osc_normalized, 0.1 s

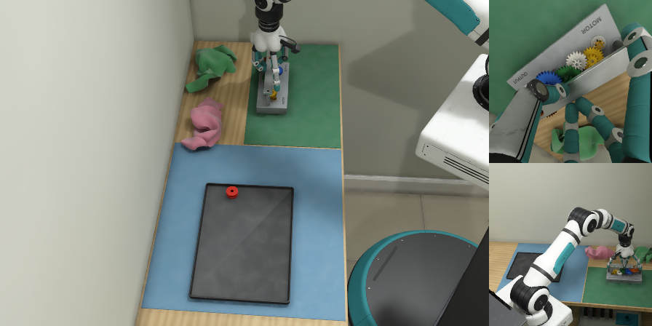R 712 8 101, 0 0 -100, 84 54 0, 14, tips 0 -15 147, 89 -29 145, 7 13 147, -7 13 147, -89 -29 145. Camera -72 1106 1307, 40 -49 -78, -80 -60 -3

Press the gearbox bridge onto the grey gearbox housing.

[0.000, 0.000, 0.000, 0.000, 0.000, 0.000, 1.00, 0.000, 0.000, 0.000, 0.000, 0.000, 0.000, 0.000, 0.000, 0.000, 0.000, 0.000, 0.000, 0.000, 0.000, 0.000]
